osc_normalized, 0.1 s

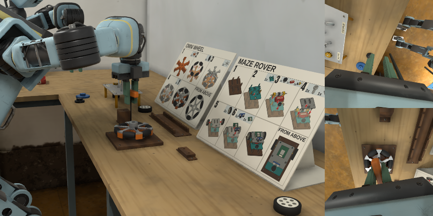R 398 -375 127, 0 0 -100, 100 7 0, 15. L 374 79 162, 0 0 -100, -100 3 0, 26. Base. Camera -154 -1483 430, 50 83 -26, 86 -51 2

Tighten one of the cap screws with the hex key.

[0.000, 0.000, 0.000, 0.000, 0.000, -0.355, 1.00, 0.000, 0.000, 0.000, 0.000, 0.000, 0.000, 0.52, 0.000, 0.000, 0.000]
